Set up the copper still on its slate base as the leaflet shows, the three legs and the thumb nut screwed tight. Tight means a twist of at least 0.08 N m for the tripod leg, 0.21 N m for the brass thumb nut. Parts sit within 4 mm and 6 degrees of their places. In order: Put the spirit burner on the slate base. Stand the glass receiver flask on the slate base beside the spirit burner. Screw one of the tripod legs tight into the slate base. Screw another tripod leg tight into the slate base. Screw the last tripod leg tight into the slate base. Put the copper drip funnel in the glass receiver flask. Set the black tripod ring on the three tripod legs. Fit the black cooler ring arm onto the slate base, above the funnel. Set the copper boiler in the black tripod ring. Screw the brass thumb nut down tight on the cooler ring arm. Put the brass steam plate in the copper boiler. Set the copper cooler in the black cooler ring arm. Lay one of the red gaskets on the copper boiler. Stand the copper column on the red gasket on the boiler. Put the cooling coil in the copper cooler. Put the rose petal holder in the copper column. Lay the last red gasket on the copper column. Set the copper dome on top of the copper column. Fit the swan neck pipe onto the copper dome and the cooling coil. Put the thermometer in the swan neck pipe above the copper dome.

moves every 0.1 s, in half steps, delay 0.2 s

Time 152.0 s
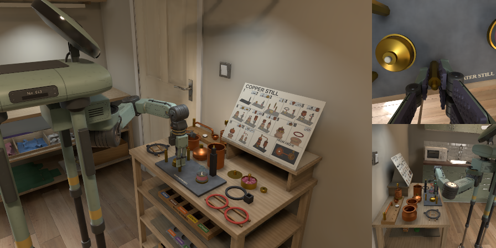C523 R495666526500600499535499406013e431618590

R497500499499548498500
R499500498499554498500e497504499
R499500498500556500500
R497500499500552500500
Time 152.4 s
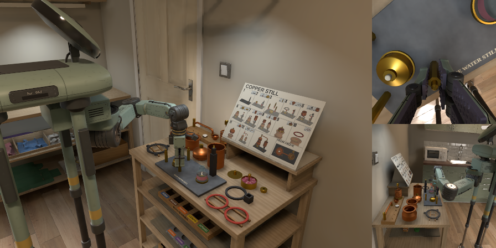C523 R495666527500600499491499400013e431620590

R497500499500542500500
R497500499500536500500
R497500499500528500500
R497500499498520501500
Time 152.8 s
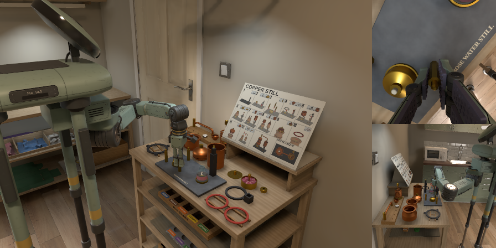C523 R495666527500600500462500407013e432621590

R497500499498514501500
hold
hold
R500500500500500500500
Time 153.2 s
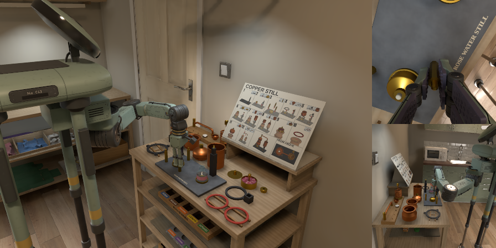C523 R495666527500600499455500411013e432622590

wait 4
R500500500500500500515
hold
hold
hold
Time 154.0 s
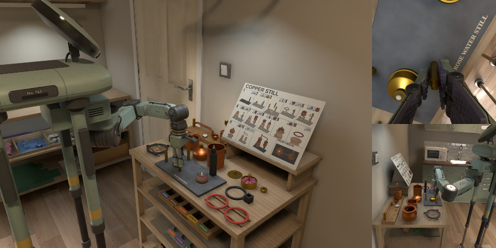C523 R495666527500600499454500411014e432622590

hold
hold
hold
hold
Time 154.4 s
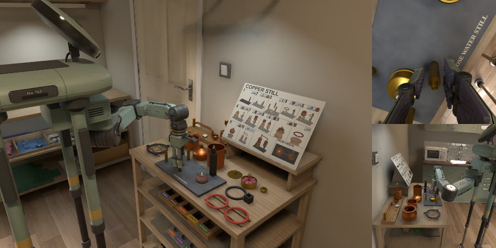C523 R495666527500600499455500411028e432622590

hold
R500498500
R500492500
R500492500
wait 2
R498488501e496472501
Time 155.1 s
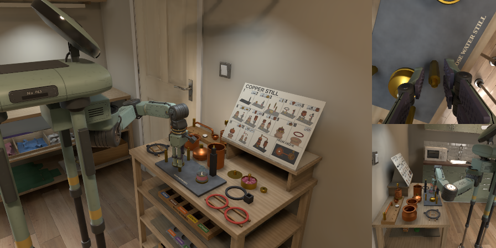C523 R495665527501600499455500411028e432622590

R498474501e492446501
R502448506e494440500
R509428512e499452498
R515426522e499464498
R517438530498498501532e499472498
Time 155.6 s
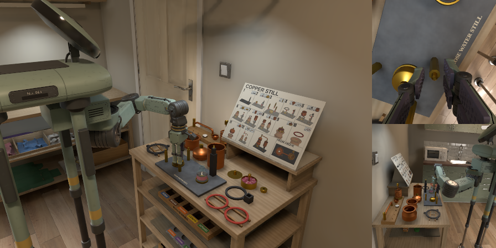C523 R495655528501600500455500411028e431611589

R518458532498486501500
R517474528500474500500
R523482534501456502500
R529486545501444502500e495476498
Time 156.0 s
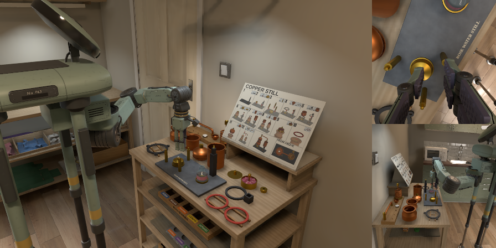C523 R499646533501600499461499408035e430606589

R537494561502440499500e492476496
R543500571502440499500e495484498
R548502578500438500500e501488497
R549502582500436500500e508490497
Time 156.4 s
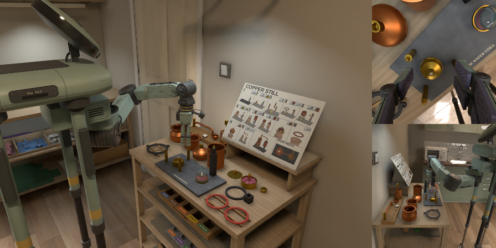C523 R505643544500600499499499400060e429602588

R549504582502438499500e512490498
R549504582504438499500e518490496
R551504581502438499500e524490495
R551504581502438499500e528492494
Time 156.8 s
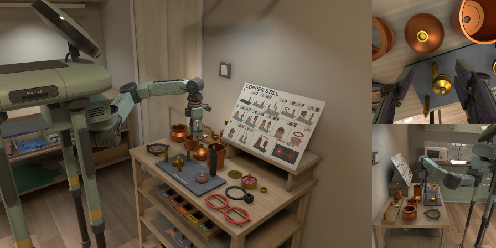C523 R516644561500600499543499410060e432600588

R551504579502438499500e531494493
R549504580502438499500e535496491
R549504580502438499500e541496491
R550504577502440499500e546498487
